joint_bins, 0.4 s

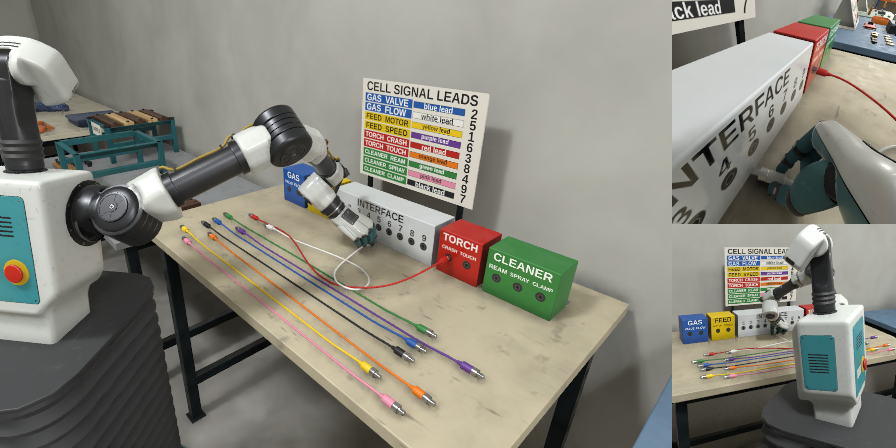R joints -32 126 80 -103 60 -26, 472 -624 17, 42 -26 -87, -53 -85 0, 3, tips 16 34 125, 16 59 126, 6 45 63, -10 42 56, -22 42 51. Torso joints 217. Base. Camera -652 -670 587, 90 11 -42, 13 -99 1

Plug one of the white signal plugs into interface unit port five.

144 121 140 120 140 127 0 128 128 128 128 128 128 128 128 128 128 128 128 128 128 128 128 128 128 128
